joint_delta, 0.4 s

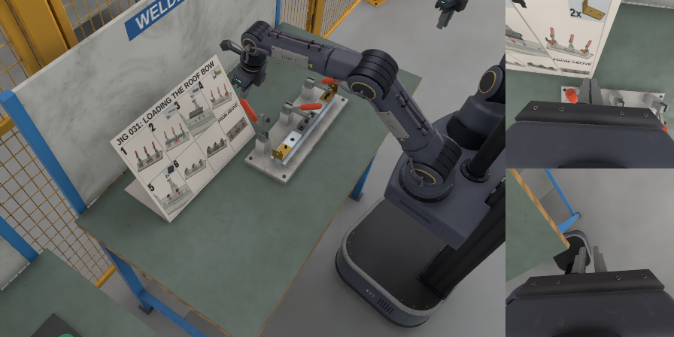R joints 46 4 31 103 -23 70 5, 370 -372 162, 0 0 -100, -22 -98 0, 13. L joints 9 34 -5 58 -17 73 0, 595 398 186, 20 4 -98, 20 -98 0, 2. Torso joints 480. Base. Camera -81 1026 1085, 42 -41 -81, -70 -72 0

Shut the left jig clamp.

R500499500500500500500500 L535503500474510507460504 B500500500
